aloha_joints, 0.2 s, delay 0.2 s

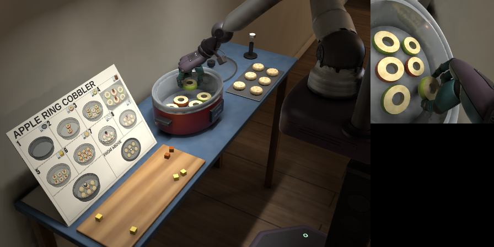R joints 51 67 47 97 -43 10 -46, 590 -69 92, 15 -14 -98, 67 75 0, 35, tips 15 11 124, 15 77 125, 6 45 63, -10 43 56, -22 42 51. Torso joints 780. Base. Camera -172 1027 890, 47 -66 -59, -82 -57 -2
[0.897, 1.162, 0.821, 1.699, -0.752, 0.180, -0.795, 0.36, 0.015, 0.011, 0.124, 0.015, 0.077, 0.125, 0.006, 0.045, 0.063, -0.010, 0.043, 0.056, -0.022, 0.042, 0.051, 0.780, 0.000, 0.000, 0.000]

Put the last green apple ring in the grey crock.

[0.887, 1.175, 0.805, 1.693, -0.757, 0.162, -0.796, 0.20, 0.016, 0.024, 0.123, 0.016, 0.065, 0.123, 0.006, 0.045, 0.063, -0.010, 0.042, 0.056, -0.021, 0.041, 0.051, 0.780, 0.000, 0.000, 0.000]
